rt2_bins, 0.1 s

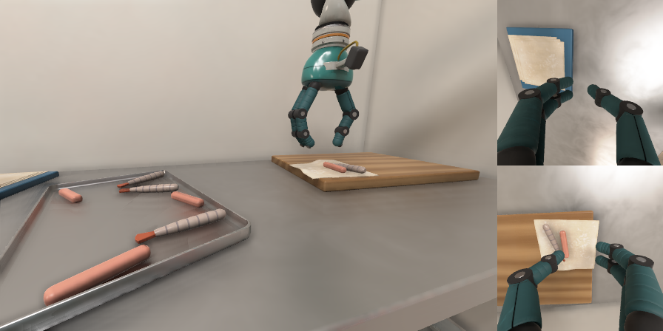R 489 -271 933, 0 1 -100, 10 100 0, 47, tips 0 -33 145, 12 31 146, -12 31 146. L 495 322 938, 24 0 -97, -97 1 -24, 21, tips 0 20 145, 12 -18 147, -12 -18 147. Base. Head -18 12. Camera 184 -29 959, 93 -30 -21, -31 -95 0

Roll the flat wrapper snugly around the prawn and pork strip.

0 127 124 127 128 128 128 161 128 128 128 128 128 128 128 128 128 128 128 128 128 128 128 213 128 128 128 128 128 128 128 128 128 128 128 128 128 128
